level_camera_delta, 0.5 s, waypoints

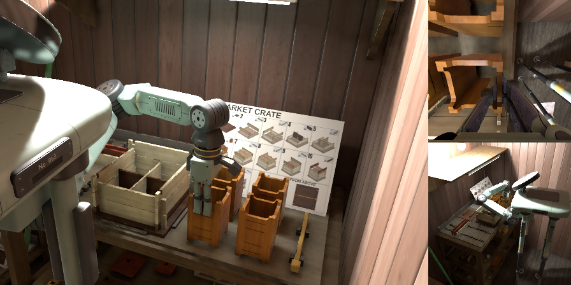R 6 530 781, 0 100 0, -34 0 -94, 7. Base. Camera 663, 2 41 91, 100 -6 0

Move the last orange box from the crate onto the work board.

R500502500500501500516 B499500500
